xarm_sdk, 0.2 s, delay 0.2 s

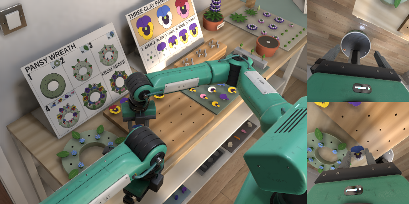R 550 -242 103, 0 0 -100, -75 -66 0, 44. L 359 21 232, -1 0 -100, 0 -100 0, 110. Base. Camera 144 382 1019, 34 -60 -72, -85 -53 4
right.set_servo_cartesian([550.3, -242.1, 103.4, -179.8, 0.0, -48.8])
right.set_gripper_position(339)
left.set_servo_cartesian([358.9, 21.4, 231.7, -179.8, 0.4, 0.0])
left.set_gripper_position(850)
base.move(0.0, 0.0, 0.0)

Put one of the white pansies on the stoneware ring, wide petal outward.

right.set_servo_cartesian([588.8, -132.1, 103.7, -179.7, -0.1, -57.5])
right.set_gripper_position(264)
left.set_servo_cartesian([358.9, 21.8, 231.6, -179.9, 0.5, 0.0])
base.move(0.0, 0.1, 0.0)
